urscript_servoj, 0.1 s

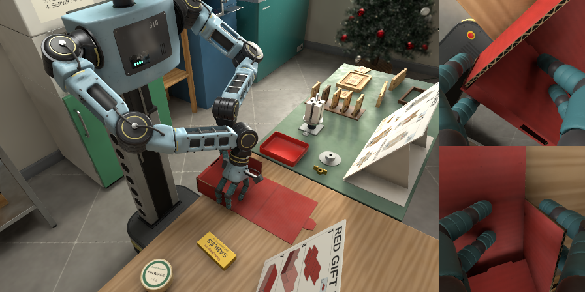R joints 54 4 -79 60 -137 95 -33, 481 -70 844, 0 -34 -94, -1 -94 34, 46, tips 19 -27 129, 19 35 131, -19 36 131, -19 -26 129. L joints 47 27 -80 102 -129 86 32, 380 52 862, 1 -1 -100, 76 -65 2, 64, tips 18 32 131, 19 -48 131, -19 -33 131, -19 50 130. Torso joints 799. Base. Camera 867 -533 1578, -51 57 -65, 77 63 -6
servoj([0.9361, 0.0645, -1.3759, 1.0397, -2.3861, 1.6562, -0.5778]) # right
rq_move(150) # right
set_thumb([0.019, -0.027, 0.129]) # right
set_index([0.019, 0.035, 0.131]) # right
set_middle([-0.019, 0.036, 0.131]) # right
set_ring([-0.019, -0.026, 0.129]) # right
servoj([0.8243, 0.4756, -1.3958, 1.7734, -2.2587, 1.4985, 0.5547]) # left
rq_move(109) # left
set_thumb([0.018, 0.032, 0.131]) # left
set_index([0.019, -0.048, 0.131]) # left
set_middle([-0.019, -0.033, 0.131]) # left
set_ring([-0.019, 0.050, 0.130]) # left
set_torso([0.799])
set_base([0.000, 0.000, 0.0000])

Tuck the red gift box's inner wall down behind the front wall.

servoj([0.9334, 0.0469, -1.3829, 1.0054, -2.3879, 1.6488, -0.5847]) # right
rq_move(145) # right
set_thumb([0.019, -0.032, 0.131]) # right
set_index([0.019, 0.031, 0.131]) # right
set_middle([-0.019, 0.031, 0.131]) # right
set_ring([-0.019, -0.031, 0.131]) # right
servoj([0.7969, 0.5000, -1.3886, 1.7950, -2.2731, 1.5129, 0.6496]) # left
rq_move(130) # left
set_thumb([0.018, 0.025, 0.131]) # left
set_index([0.019, -0.047, 0.131]) # left
set_middle([-0.019, -0.025, 0.131]) # left
set_ring([-0.019, 0.048, 0.131]) # left
set_base([0.000, 0.000, 0.0001])
